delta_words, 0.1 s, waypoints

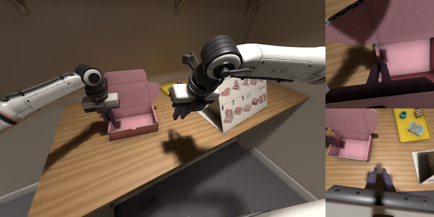R 64 301 309, -17 92 34, 97 9 24, 20. L -248 407 358, -1 100 6, 97 0 25, 9. Base. Head -14 40. Camera 1258, 0 65 76, 100 0 0

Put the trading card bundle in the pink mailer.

R left 1 up 1 near 1 tipaway 0 L down 1 near 2 tipaway 0 close 3 B500500500 E500500
